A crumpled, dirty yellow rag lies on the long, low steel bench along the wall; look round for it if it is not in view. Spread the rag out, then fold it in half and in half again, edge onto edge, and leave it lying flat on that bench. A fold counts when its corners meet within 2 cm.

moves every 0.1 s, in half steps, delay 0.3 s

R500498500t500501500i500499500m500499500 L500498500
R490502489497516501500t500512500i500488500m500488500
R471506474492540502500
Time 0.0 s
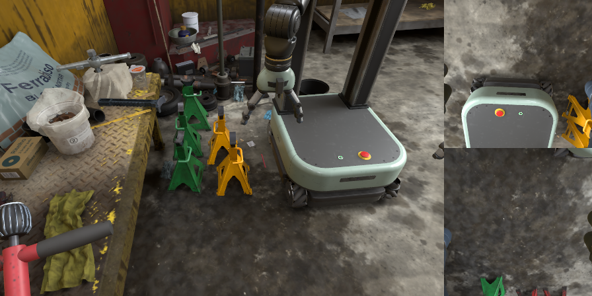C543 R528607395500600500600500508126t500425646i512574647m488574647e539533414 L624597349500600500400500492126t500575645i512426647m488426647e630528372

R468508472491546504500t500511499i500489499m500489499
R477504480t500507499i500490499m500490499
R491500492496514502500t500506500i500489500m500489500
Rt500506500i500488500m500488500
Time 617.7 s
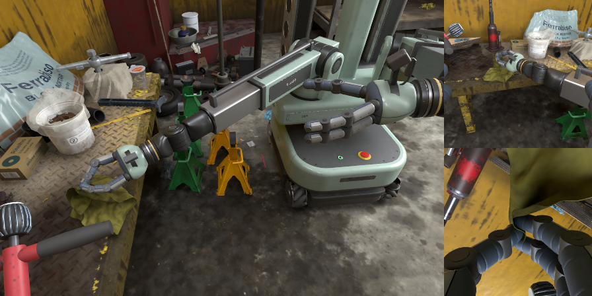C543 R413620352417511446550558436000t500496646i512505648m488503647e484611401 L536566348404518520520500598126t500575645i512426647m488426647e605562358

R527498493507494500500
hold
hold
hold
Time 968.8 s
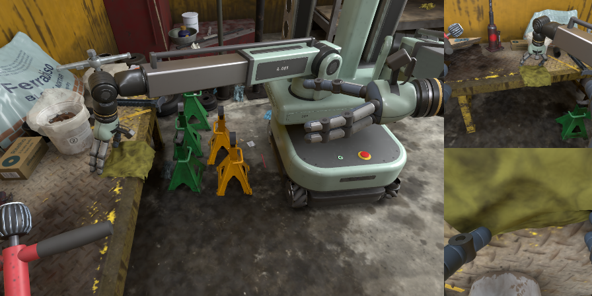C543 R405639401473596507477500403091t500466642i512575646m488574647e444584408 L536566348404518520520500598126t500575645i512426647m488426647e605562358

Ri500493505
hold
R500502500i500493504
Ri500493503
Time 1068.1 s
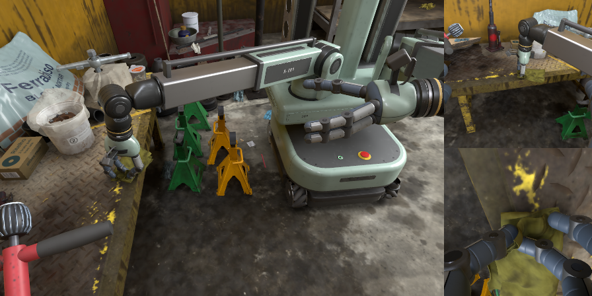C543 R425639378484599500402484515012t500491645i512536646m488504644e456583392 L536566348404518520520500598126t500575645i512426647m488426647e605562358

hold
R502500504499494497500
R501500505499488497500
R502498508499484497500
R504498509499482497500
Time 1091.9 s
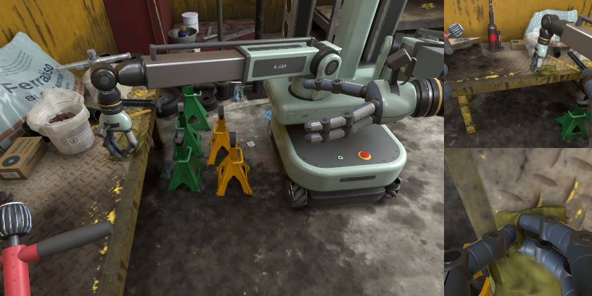C543 R417639399496599486401498515000t500491645i512510646m488504643e442582417 L536566348404518520520500598126t500575645i512426647m488426647e605562358

Ri500506501
Ri500506501
Ri500506501
Ri500506501
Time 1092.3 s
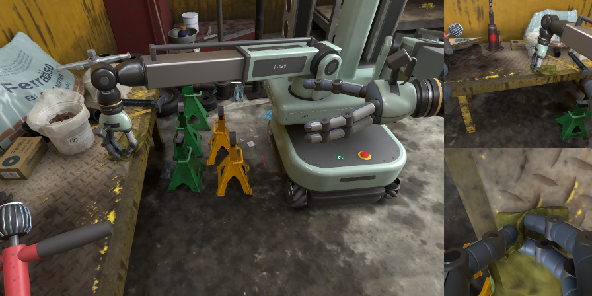C543 R417639399496599486401498515001t500491645i512514646m488504643e442582417 L536566348404518520520500598126t500575645i512426647m488426647e605562358

Ri500506501
Ri500506501
Ri500506501
Ri500506501
Ri500506501
Ri500506501
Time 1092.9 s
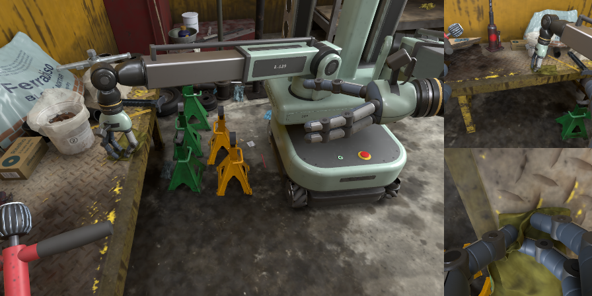C543 R417639399496599486401498515004t500491645i512521646m488504643e442582417 L536566348404518520520500598126t500575645i512426647m488426647e605562358

Ri500506501
Ri500506501
Ri500506501
R501500503496500502500i500506501
R501500503490498506500i500506500
R501500503485498510500i500506500
R502500504483498509500i500506500
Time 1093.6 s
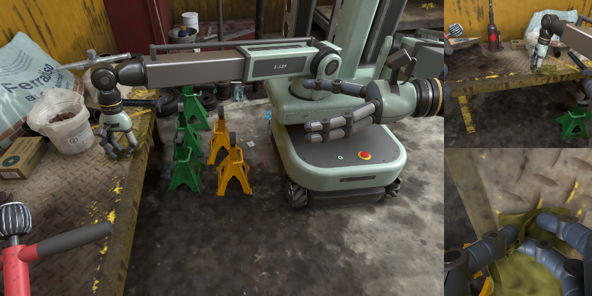C543 R417639399496599486401498515007t500491645i512527647m488504643e442582417 L536566348404518520520500598126t500575645i512426647m488426647e605562358

R502500501487500506500i500506500
R502500501i500506500
R500500500496500502500i500506500
Ri500506500
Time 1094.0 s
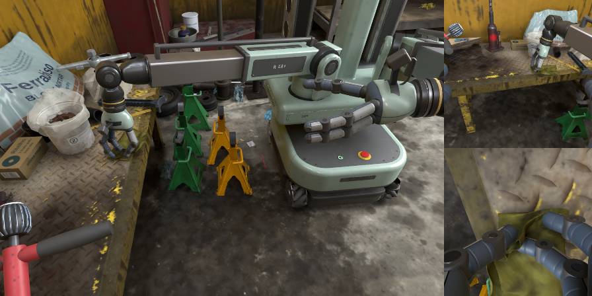C543 R417639399492598480401495514010t500491645i512532647m488504643e445583420 L536566348404518520520500598126t500575645i512426647m488426647e605562358

hold
hold
Ri500506500
hold
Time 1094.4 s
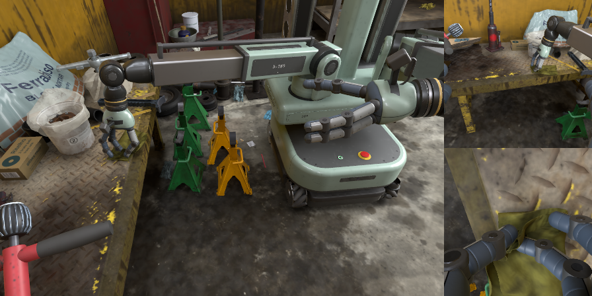C543 R417639399490597477401494514013t500491645i512538647m488504643e446583422 L536566348404518520520500598126t500575645i512426647m488426647e605562358

hold
hold
hold
hold
hold
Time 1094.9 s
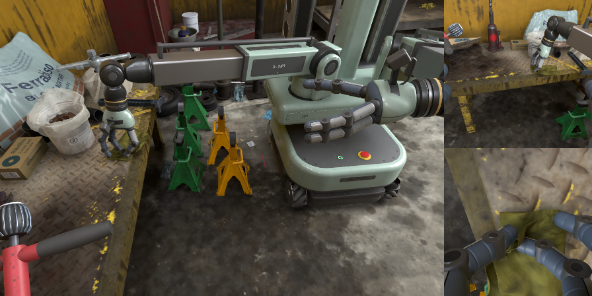C543 R417639399490597477401494514015t500491645i512543647m488504643e446583422 L536566348404518520520500598126t500575645i512426647m488426647e605562358

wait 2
R501500498505500496500
R501500498510498492500
R499502497513498489500
R499502497516496488500
R500502500511492493500
R502502501506484494500
R502502504501480498500
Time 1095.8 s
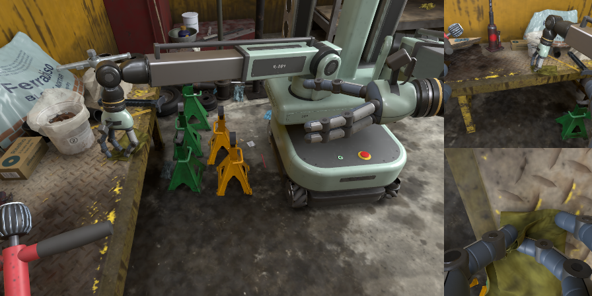C543 R417639399494598481401496513015t500491645i512543647m488504643e443582420 L536566348404518520520500598126t500575645i512426647m488426647e605562358

R502502504498476499500
R501502505498476499500
R501502505498476499500
R500502504498476499500
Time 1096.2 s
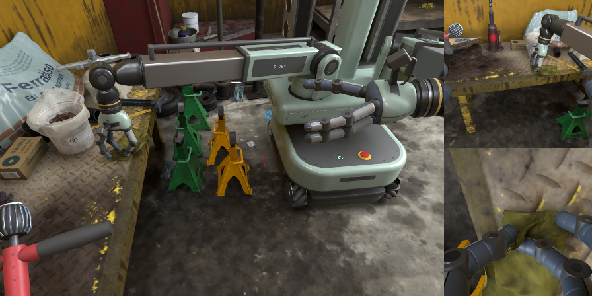C543 R417639399498599486400499506016t500491645i512543647m488504643e441582417 L536566348404518520520500598126t500575645i512426647m488426647e605562358

R500500504498476499500
R500500504491484499500
R502500504482490499500
R502498504478496499500
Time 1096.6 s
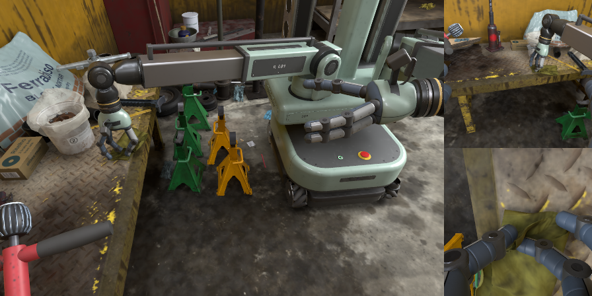C543 R417639400500599485400499493016t500491645i512544647m488504643e440582418 L536566348404518520520500598126t500575645i512426647m488426647e605562358

R501498505473500498500
R500498504473502498500
R500498504473502498500
R501498503473500498500
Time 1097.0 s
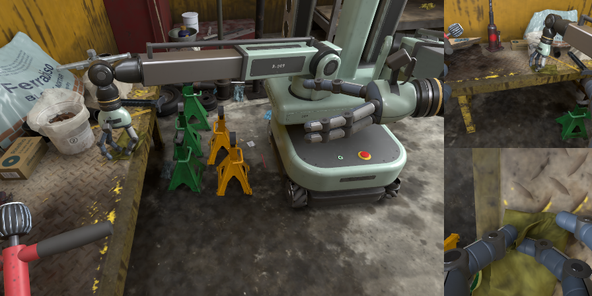C543 R417639400502597478401499485016t500491645i512544647m488504643e439582422 L536566348404518520520500598126t500575645i512426647m488426647e605562358

R501498503475500499500
R501498503482500499500
hold
hold
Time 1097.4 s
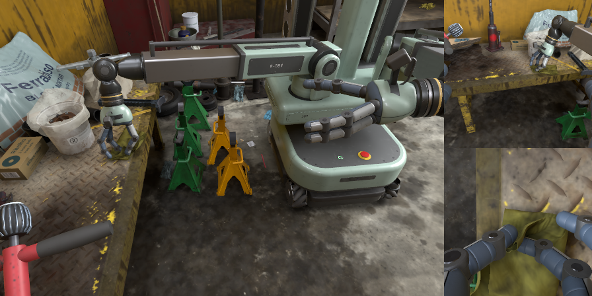C543 R417638400503593464401498486016t500491645i512544647m488504643e439584430 L536566348404518520520500598126t500575645i512426647m488426647e605562358

R501500498497500501500
hold
hold
Rt500495500m500500501
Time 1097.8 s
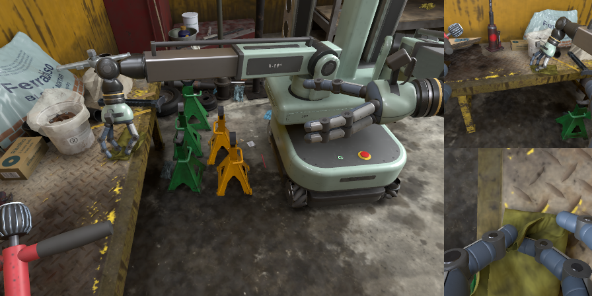C543 R417638401504590457401498486016t500491645i512544647m488504643e438586434 L536566348404518520520500598126t500575645i512426647m488426647e605562358

R502498501
Rt500494500m500501501
Rt500493501
Rt500493501
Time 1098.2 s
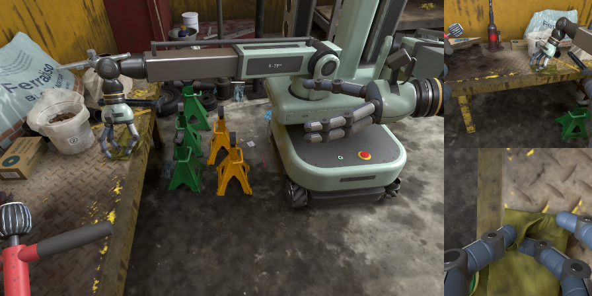C543 R417638401504590456401497486018t500489645i512544647m488503643e439586434 L536566348404518520520500598126t500575645i512426647m488426647e605562358

Rt500492501
Rt500493501
Rt500493501
Rt500493500
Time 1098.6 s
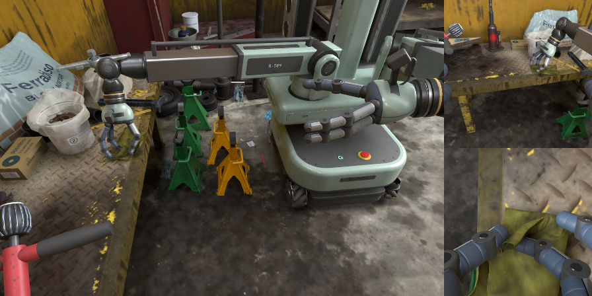C543 R417638401504590456401497486025t500481646i512544647m488503643e439586434 L536566348404518520520500598126t500575645i512426647m488426647e605562358

Rt500493500
Rt500493500
Rt500493500
Rt500493500
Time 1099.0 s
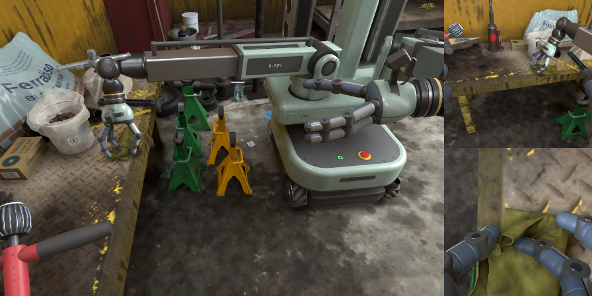C543 R417638401504590456401497486034t500473646i512544647m488503643e439586434 L536566348404518520520500598126t500575645i512426647m488426647e605562358

Rt500493500
Rt500493499
Rt500494499
hold
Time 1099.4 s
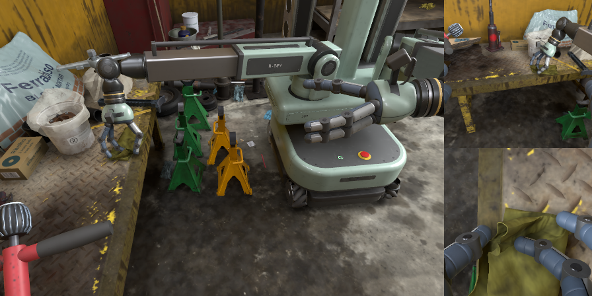C543 R417638401504590456401497486042t500465646i512544647m488503643e439586434 L536566348404518520520500598126t500575645i512426647m488426647e605562358

hold
R500494500
R500490500
R500484500
R501480498
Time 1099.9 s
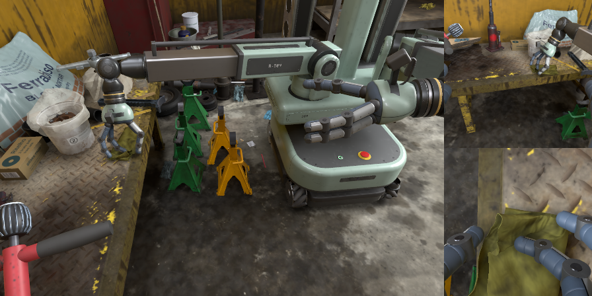C543 R417638401504590456401497486049t500458646i512544647m488503643e439586434 L536566348404518520520500598126t500575645i512426647m488426647e605562358

R503470499
R504462500
R504454500
R504450500
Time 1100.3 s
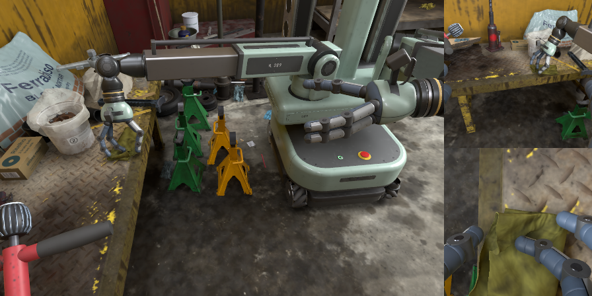C543 R417636401503590456401497486049t500458645i512544647m488504644e439585434 L536566348404518520520500598126t500575645i512426647m488426647e605562358

R504448500
R504450500
R504462500
R503478499
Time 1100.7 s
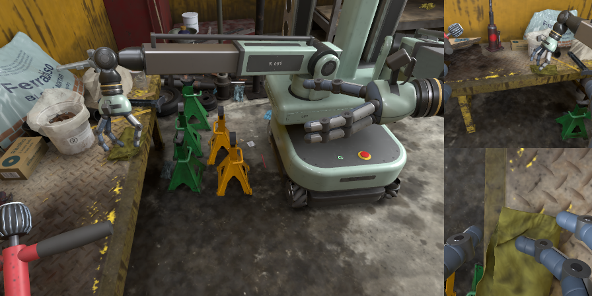C543 R417630401503590456401497486049t500458645i512544647m488504644e439579434 L536566348404518520520500598126t500575645i512426647m488426647e605562358

hold
hold
hold
hold
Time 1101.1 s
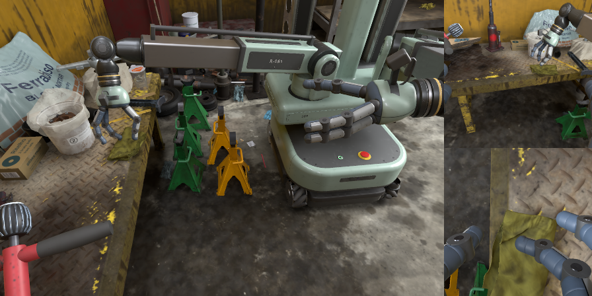C543 R418624401503590456401497486049t500458645i512544647m488504644e439574434 L536566348404518520520500598126t500575645i512426647m488426647e605562358

hold
R502496501
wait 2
R505496507503492502500
R509496512504482505500
R514496520508470507500
R516496523511462509500
R520498526513456510500
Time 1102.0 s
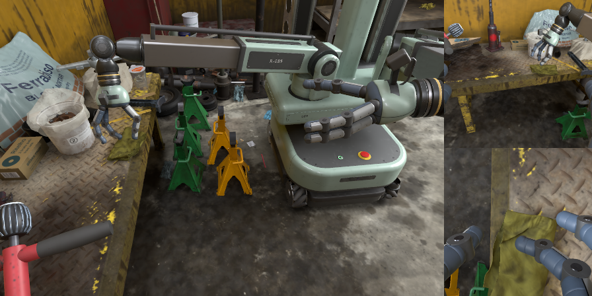C543 R418623401504590456401497485049t500458645i512544647m488504644e439573434 L536566348404518520520500598126t500575645i512426647m488426647e605562358

R520498526512456512500
R518498524512454512500
R517498526515454511500
R515500525515454511500
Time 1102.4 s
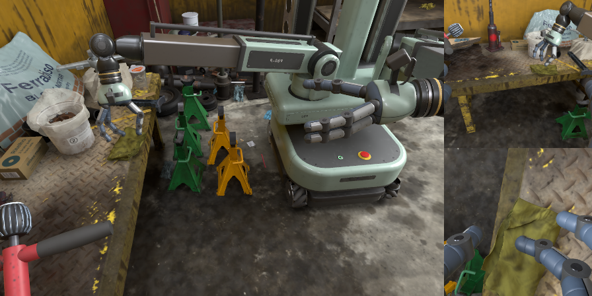C543 R420623405508592462406494466049t500458645i512544647m488504644e439572434 L536566348404518520520500598126t500575645i512426647m488426647e605562358

R515500522515456511500
R513502521512456512500
R513502521512456512500
R510502522513456510500
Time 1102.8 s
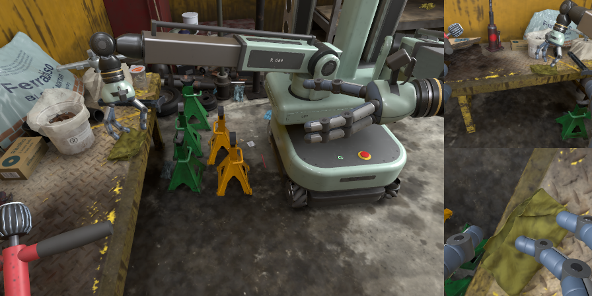C543 R423624409510595472419491442049t500458645i512544647m488504644e441571433 L536566348404518520520500598126t500575645i512426647m488426647e605562358

R508500521513456510500
R504502521510454511500
R504502521508454510500
R502504520507452509500
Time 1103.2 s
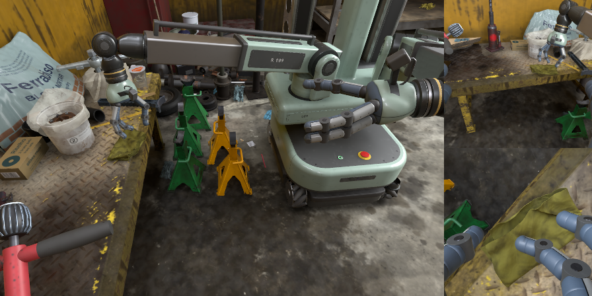C543 R425625413510598481437491423049t500458645i512544647m488504644e443570432 L536566348404518520520500598126t500575645i512426647m488426647e605562358

R502506520505452507500
R502506520505452507500
R502508520503454506500
R503508518503454506500
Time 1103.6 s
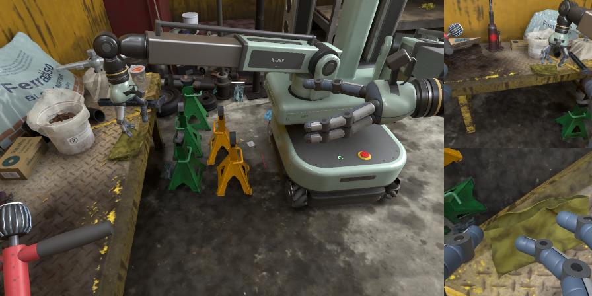C543 R426625417508599489460493408049t500458645i512544647m488504644e444570431 L536566348404518520520500598126t500575645i512426647m488426647e605562358

R503510518503454506500
R502512517505454507500
R502512517505454507500
R502512517505452507500
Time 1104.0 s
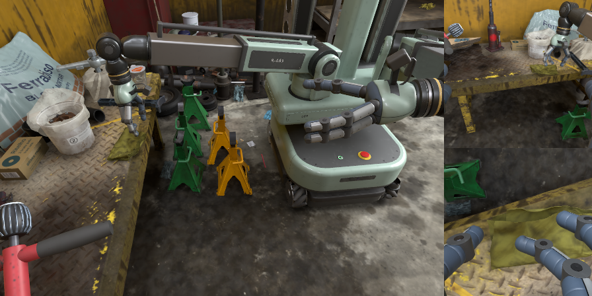C543 R426627420507599493487494401049t500458645i512544647m488504644e445572432 L536566348404518520520500598126t500575645i512426647m488426647e605562358

R503512515503454506500
R501512514503458506500
R502510513503464506500
R501508510501472505500
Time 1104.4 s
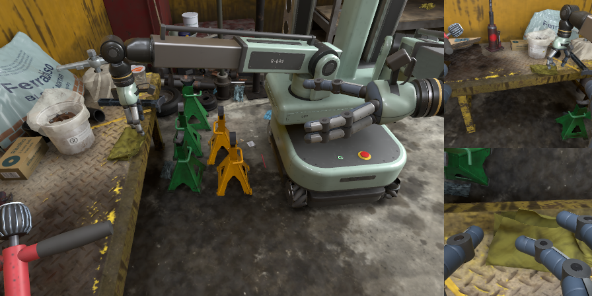C543 R426630423504600497514496401049t500458645i512544647m488504644e447574433 L536566348404518520520500598126t500575645i512426647m488426647e605562358

R502506508502478504500
hold
R502500501502492501500
hold
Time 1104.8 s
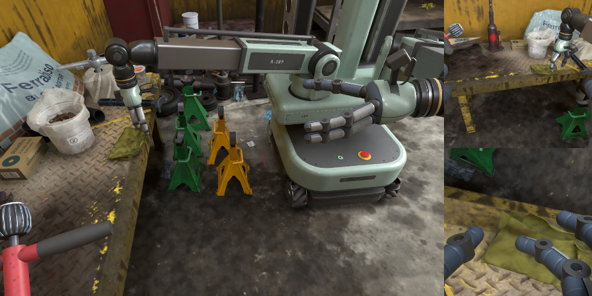C543 R426632426501600499536499407049t500458645i512544647m488504644e449576433 L536566348404518520520500598126t500575645i512426647m488426647e605562358

hold
hold
Rt500509500i500509500m500506502
Rt500507501m500504500
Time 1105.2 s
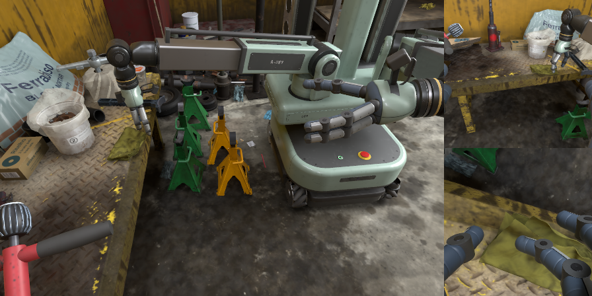C543 R426633426501600500542500409049t500458645i512544647m488504644e449576434 L536566348404518520520500598126t500575645i512426647m488426647e605562358

Rt500507501i500509499m500504500
R500496500t500506501i500508499m500504500
Rt500507501m500505501
Rt500507500m500505501
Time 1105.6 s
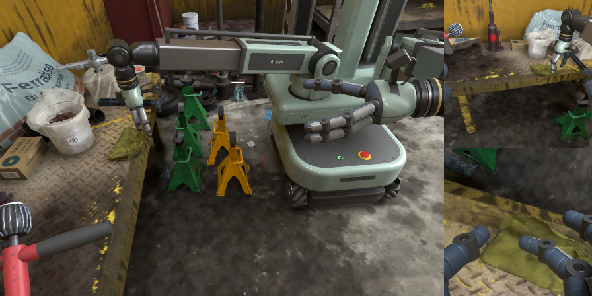C543 R426633426501600500542500409048t500464646i512551647m488508645e449576433 L536566348404518520520500598126t500575645i512426647m488426647e605562358

Rt500508500i500503500m500505501
Rt500508499i500503500m500505500
Rt500508499m500505500
Rt500508499i500503500m500506501
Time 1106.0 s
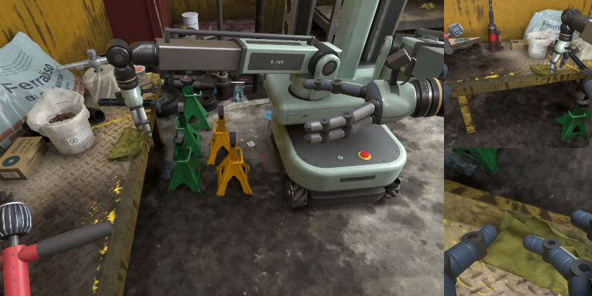C543 R426633426501600500542500409047t500471647i512558646m488513645e449576433 L536566348404518520520500598126t500575645i512426647m488426647e605562358

Rt500507499m500506501
Ri500502500m500506501
Ri500502500m500506500
Rt500501500i500502500m500506500
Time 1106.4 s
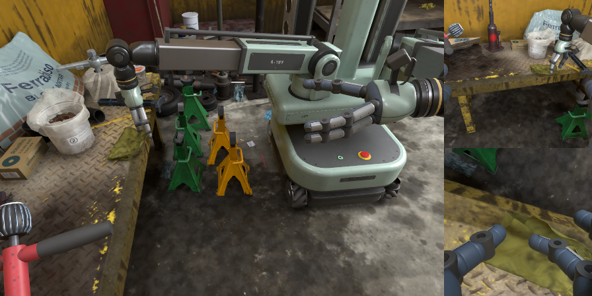C543 R426633426501600500542500409042t500481646i512561646m488519646e449576433 L536566348404518520520500598126t500575645i512426647m488426647e605562358

Rt500493500i500501501m500507501
Rt500493501i500508498m500507501
Rt500493501i500508498m500507501
Rt500492500i500508497m500506500
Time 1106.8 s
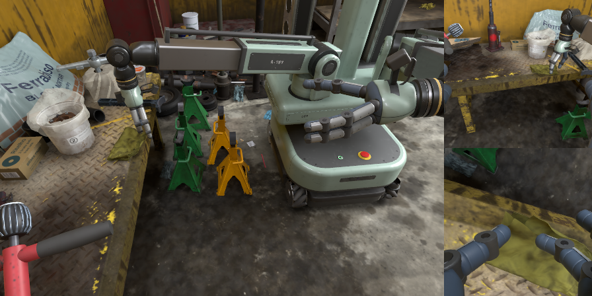C543 R426633426501600500542500409043t500484645i512563647m488525646e449576433 L536566348404518520520500598126t500575645i512426647m488426647e605562358

Rt500493500i500506498m500506500
Rt500493500m500506500
Rt500492500m500506499
Rt500492500i500502500m500505499
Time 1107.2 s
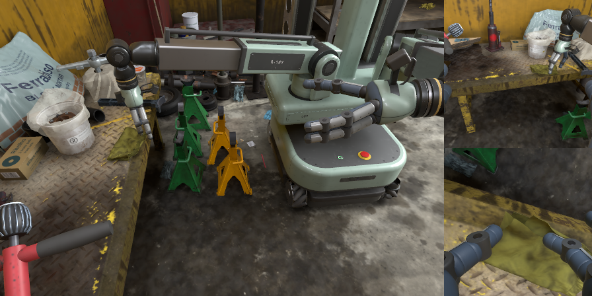C543 R426633426501600500542500409060t500475646i512571645m488533647e449576433 L536566348404518520520500598126t500575645i512426647m488426647e605562358

Rt500492500i500502500
Rt500492500i500502500m500502500
Rt500493499i500503499
hold
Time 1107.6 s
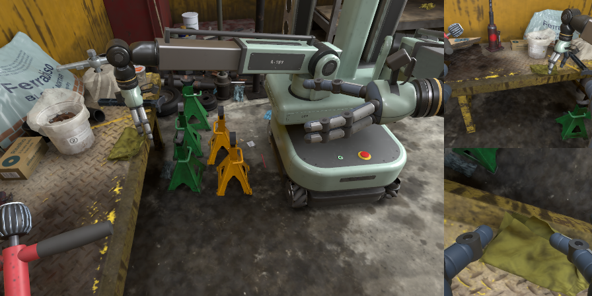C543 R426633426501600500542500409074t500466646i512574644m488539646e449576433 L536566348404518520520500598126t500575645i512426647m488426647e605562358

Ri500503499
hold
Rt500501500i500498502
Ri500502500
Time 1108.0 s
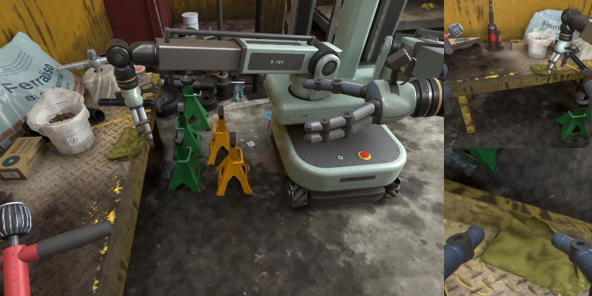C543 R426633426501600500542500409084t500458645i512578643m488541647e449576433 L536566348404518520520500598126t500575645i512426647m488426647e605562358

hold
Rt500501500i500505498
Ri500504498
Ri500504498
Ri500503499
hold
Ri500502499
Ri500503499
Rt500501500
hold
Ri500502499
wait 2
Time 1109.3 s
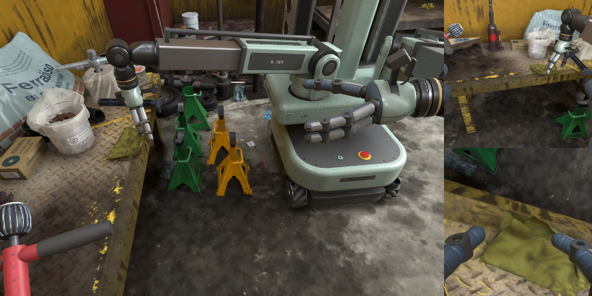C543 R426633426501600500542500409087t500460645i512589639m488541647e449576433 L536566348404518520520500598126t500575645i512426647m488426647e605562358

hold
hold
hold
hold
hold
Rt500501500
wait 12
R492498490498502503500
R482500483496504507500
R476500474494506510500
R474500473493506512500
R473500470493506512500
R474502473494506510500
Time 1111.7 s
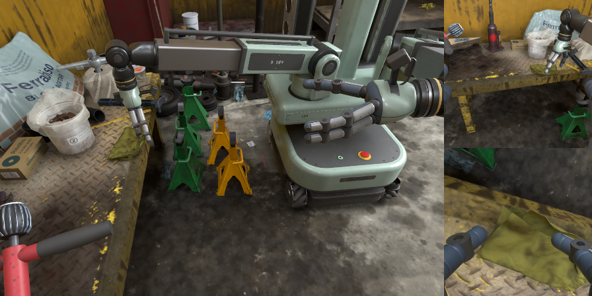C543 R424633424498600499541499409087t500461645i512589639m488541647e449576433 L536566348404518520520500598126t500575645i512426647m488426647e605562358

R482508480
R493514489500502504500
R499518495
R501518498
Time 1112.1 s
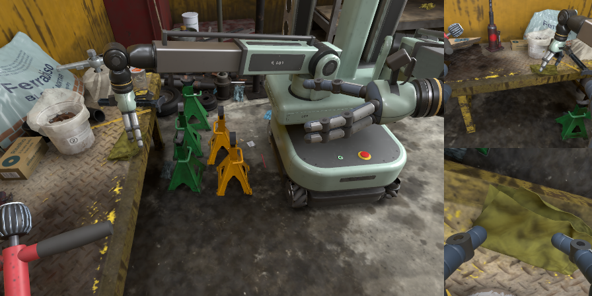C543 R419634420492600495538498407087t500461645i512589639m488541647e448577431 L536566348404518520520500598126t500575645i512426647m488426647e605562358

R500518500502500501500
R502518501
R502512501502500501500
R502506501
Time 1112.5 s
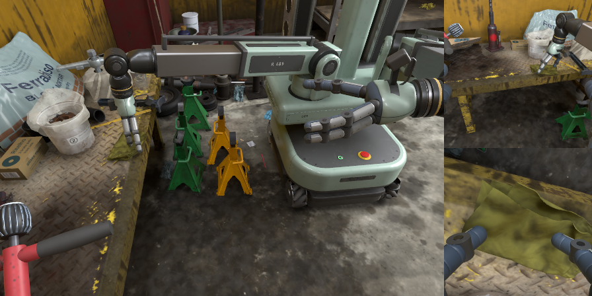C543 R418637419491599495537499407087t500461645i512589639m488541647e447580429 L536566348404518520520500598126t500575645i512426647m488426647e605562358

hold
hold
R494500499499494502500
R487500499499490502500
R479500500499486502500
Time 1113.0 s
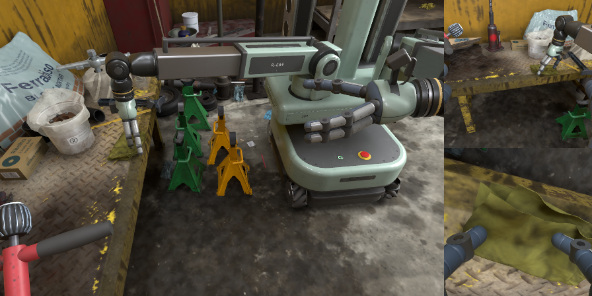C543 R418639419491599496537500407087t500461645i512589639m488541646e448582429 L536566348404518520520500598126t500575645i512426647m488426647e605562358

R477500500499484502500
R477500500501484503500
R478500499501484503500
R479500500501484503500
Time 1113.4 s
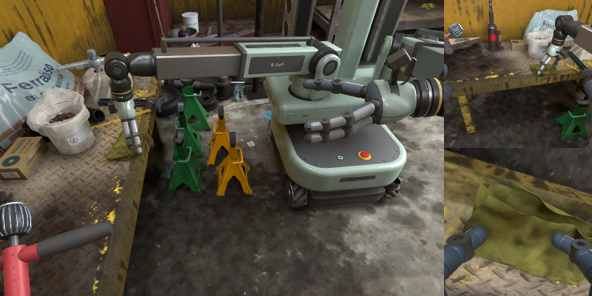C543 R417639419490599495541500409087t500461645i512589639m488541646e446582429 L536566348404518520520500598126t500575645i512426647m488426647e605562358

R479500500499484502500
R477500500498484503500
R479500500498486503500
R484500500499490502500
